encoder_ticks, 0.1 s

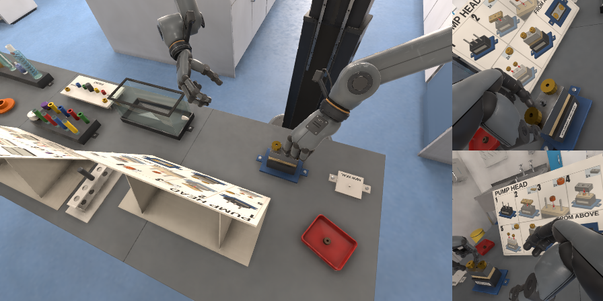R joints 33 67 -94 97 50 26 69, 435 -155 971, -17 82 -55, 98 19 -1, 62, tips 17 7 124, 27 86 124, 6 86 124, -13 40 66. L joints 8 44 -64 98 -8 -38 64, 435 131 889, -1 0 -100, -95 32 1, 16, tips 16 -24 123, 25 -68 124, 6 -44 71, -13 -40 63. Torso joints 910. Base. Camera 783 196 1420, -39 -37 -85, -58 81 -8
2429,2807,977,3154,2619,2339,2829,62,17,7,124,27,86,124,6,86,124,-13,40,66,2144,2554,1318,3158,1954,1611,2779,16,16,-24,123,25,-68,124,6,-44,71,-13,-40,63,910,0,0,2048

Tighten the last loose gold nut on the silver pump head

2430,2807,976,3153,2619,2340,2830,62,17,8,124,27,86,124,6,86,124,-13,40,67,2083,2473,1379,3147,1871,1490,2884,15,17,-28,124,25,-66,125,6,-44,75,-13,-40,66,910,0,0,2048
